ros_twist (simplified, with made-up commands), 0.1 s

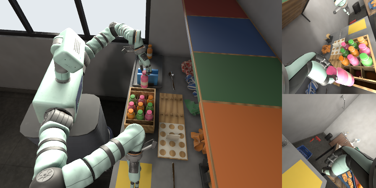R 441 -444 941, -2 -13 -99, -14 -98 14, 11, tips 13 27 105, 18 51 105, 3 52 105. L 518 100 1021, 0 0 -100, -62 78 0, 21, tips 13 -22 105, 18 -56 106, 3 -55 105. Base. Camera 449 -569 1645, 5 63 -77, 100 -6 1

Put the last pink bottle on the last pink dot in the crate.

right_twist: {linear: {x: 0.000, y: 0.000, z: 0.000}, angular: {x: 0.00, y: 0.00, z: 0.00}}
right_gripper: {position: 0.011}
right_thumb: {thumb_x: 0.000, thumb_y: 0.000, thumb_z: 0.000}
right_index: {index_x: 0.000, index_y: 0.000, index_z: 0.000}
right_middle: {middle_x: 0.000, middle_y: 0.000, middle_z: 0.000}
left_twist: {linear: {x: -0.032, y: -0.098, z: -0.063}, angular: {x: 0.00, y: -0.01, z: -0.12}}
left_gripper: {position: 0.006}
left_thumb: {thumb_x: 0.010, thumb_y: 0.000, thumb_z: -0.010}
left_index: {index_x: 0.000, index_y: 0.000, index_z: 0.000}
left_middle: {middle_x: 0.000, middle_y: 0.000, middle_z: 0.000}
cmd_vel: {linear: {x: 0.000, y: 0.000}, angular: {z: 0.00}}
